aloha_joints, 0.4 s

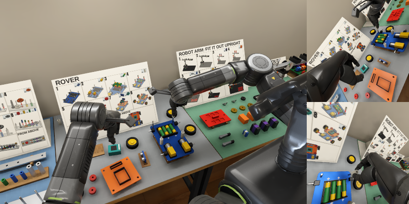R joints 118 5 -98 90 77 -102 118, 517 19 119, 0 0 -100, 80 -59 0, 2, tips 16 34 125, 17 57 126, 6 45 62, -10 43 56, -22 42 51. L joints 145 78 -112 112 108 -70 -2, 444 317 192, 0 0 -100, -80 60 0, 16, tips 15 -25 124, 15 -69 126, 6 -44 74, -10 -40 66, -21 -39 60. Torso joints 184. Base. Camera -50 439 758, 67 -37 -64, -48 -88 0
[2.525, 1.359, -1.951, 1.959, 1.892, -1.228, -0.029, 0.17, 0.015, -0.025, 0.124, 0.015, -0.069, 0.126, 0.006, -0.044, 0.074, -0.010, -0.040, 0.066, -0.021, -0.039, 0.060, 2.066, 0.083, -1.710, 1.575, 1.338, -1.783, 2.057, 0.02, 0.016, 0.034, 0.125, 0.017, 0.057, 0.126, 0.006, 0.045, 0.062, -0.010, 0.043, 0.056, -0.022, 0.042, 0.051, 0.184, 0.000, 0.000, 0.000]

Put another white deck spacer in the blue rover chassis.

[2.525, 1.359, -1.951, 1.959, 1.892, -1.228, -0.029, 0.17, 0.015, -0.025, 0.124, 0.015, -0.068, 0.125, 0.006, -0.044, 0.074, -0.010, -0.040, 0.066, -0.021, -0.039, 0.059, 2.046, 0.083, -1.722, 1.581, 1.320, -1.772, 2.070, 0.00, 0.018, 0.044, 0.122, 0.018, 0.047, 0.123, 0.006, 0.045, 0.062, -0.010, 0.043, 0.056, -0.022, 0.042, 0.051, 0.184, 0.000, 0.000, 0.000]
